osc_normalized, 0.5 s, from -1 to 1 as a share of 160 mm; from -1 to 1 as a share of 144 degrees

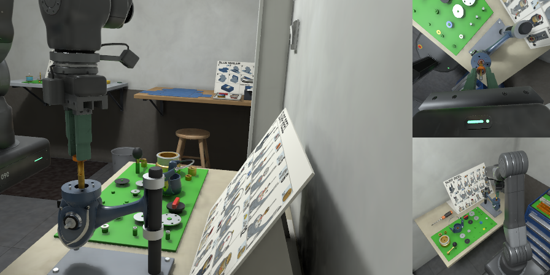R 476 -274 208, 0 0 -100, 78 -63 0, 21. Base. Camera 747 -768 373, -13 96 -25, 99 15 5

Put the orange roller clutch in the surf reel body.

[0.007, 0.005, -0.070, 0.000, 0.000, 0.000, 0.73, 0.000, 0.000, 0.000]
